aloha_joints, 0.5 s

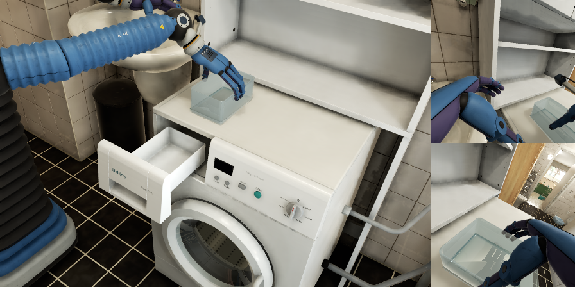R joints 89 -15 -86 59 47 -66 88, 794 468 225, 3 34 -94, 100 -1 3, 116, tips 16 -25 140, 23 109 143, 6 110 143, -11 110 138. L joints 2 73 9 144 18 -99 133, 561 511 329, 78 -1 -63, -11 -99 -13, 116, tips 15 27 139, 23 -111 142, 6 -111 142, -11 -111 137. Torso joints 299. Camera 1349 -429 844, -42 66 -63, 82 56 5
[0.037, 1.277, 0.161, 2.510, 0.319, -1.723, 2.316, 1.00, 0.015, 0.027, 0.139, 0.023, -0.111, 0.142, 0.006, -0.111, 0.142, -0.011, -0.111, 0.137, 1.561, -0.270, -1.494, 1.025, 0.827, -1.150, 1.535, 1.00, 0.016, -0.025, 0.140, 0.023, 0.109, 0.143, 0.006, 0.110, 0.143, -0.011, 0.110, 0.138, 0.299]

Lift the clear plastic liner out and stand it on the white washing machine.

[0.038, 1.277, 0.160, 2.508, 0.320, -1.723, 2.316, 1.00, 0.015, 0.027, 0.139, 0.023, -0.111, 0.142, 0.006, -0.111, 0.142, -0.011, -0.111, 0.137, 1.558, -0.272, -1.495, 1.019, 0.829, -1.149, 1.532, 1.00, 0.016, -0.024, 0.139, 0.023, 0.110, 0.143, 0.006, 0.110, 0.143, -0.011, 0.111, 0.138, 0.298]
